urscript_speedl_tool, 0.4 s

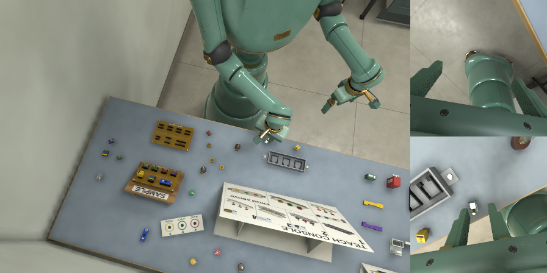R 241 1032 387, 0 100 0, -84 0 54, 30. L 505 955 492, 0 100 0, -91 0 -41, 110. Base. Camera 1896, 0 94 35, 100 0 0

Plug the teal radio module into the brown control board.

speedl(in_tool([-0.005, -0.007, 0.054, -0.02, 0.00, 0.03]), a=5) # right
rq_move(186) # right
speedl(in_tool([0.000, 0.000, 0.000, 0.00, 0.00, 0.00]), a=5) # left
rq_move(0) # left
set_base([0.000, 0.000, 0.000])
